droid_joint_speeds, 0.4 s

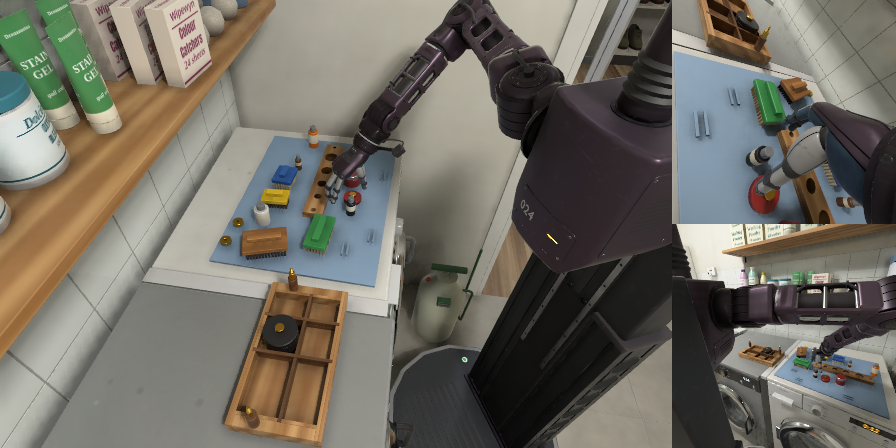R joints 69 107 -112 118 66 -13 9, 291 -402 931, 0 0 -100, 97 24 0, 80, tips 13 -7 104, 20 86 105, 5 86 105, -8 34 55, -18 33 50. Torso joints 759. Base. Camera 520 323 1603, -18 -67 -72, -96 27 -1

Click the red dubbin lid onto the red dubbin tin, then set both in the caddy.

[0.09, 0.10, -0.11, -0.23, 1.79, -0.01, -1.98, 0.00, 0.000, 0.000, 0.000, 0.000, 0.000, 0.000, 0.000, 0.000, 0.000, 0.000, 0.000, 0.000, 0.000, 0.000, 0.000, 0.000, 0.000, 0.000, 0.000]
